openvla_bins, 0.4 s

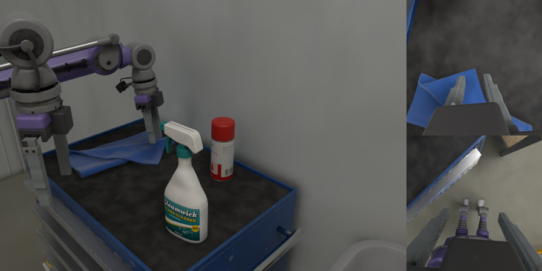R -247 79 607, 0 89 45, 0 45 -89, 80. L -140 3 1056, 13 90 41, -32 43 -84, 29. Camera 581, 0 -89 -45

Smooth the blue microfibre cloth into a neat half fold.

128 128 128 128 128 128 255 124 148 141 128 108 118 93
